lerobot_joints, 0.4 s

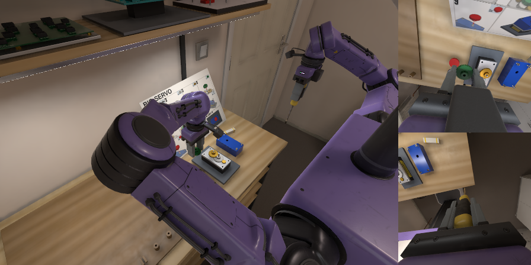R joints 126 86 90 131 2 -153 -66, 319 -319 1140, 0 0 -100, 2 -100 0, 30. L joints 129 23 52 104 -36 -77 89, 469 79 990, 0 0 -100, 11 -99 0, 38. Torso joints 750. Base. Camera 108 388 1523, 54 -49 -68, -67 -75 1
{"right_j1.pos": 126.4, "right_j2.pos": 85.9, "right_j3.pos": 89.8, "right_j4.pos": 130.6, "right_j5.pos": 2.0, "right_j6.pos": -153.5, "right_j7.pos": -65.6, "right_grip.pos": 32, "left_j1.pos": 128.8, "left_j2.pos": 23.0, "left_j3.pos": 51.6, "left_j4.pos": 103.8, "left_j5.pos": -35.8, "left_j6.pos": -76.7, "left_j7.pos": 89.0, "left_grip.pos": 41, "t1.pos": 750.4, "forward.pos": 0.0, "left.pos": 0.0, "turn_left.pos": 0.0}

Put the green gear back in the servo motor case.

{"right_j1.pos": 126.4, "right_j2.pos": 85.9, "right_j3.pos": 89.9, "right_j4.pos": 130.6, "right_j5.pos": 1.9, "right_j6.pos": -153.3, "right_j7.pos": -65.6, "right_grip.pos": 22, "left_j1.pos": 128.4, "left_j2.pos": 11.0, "left_j3.pos": 55.4, "left_j4.pos": 104.2, "left_j5.pos": -34.7, "left_j6.pos": -71.3, "left_j7.pos": 97.8, "left_grip.pos": 0, "t1.pos": 750.7, "forward.pos": 0.0, "left.pos": 0.0, "turn_left.pos": 0.0}
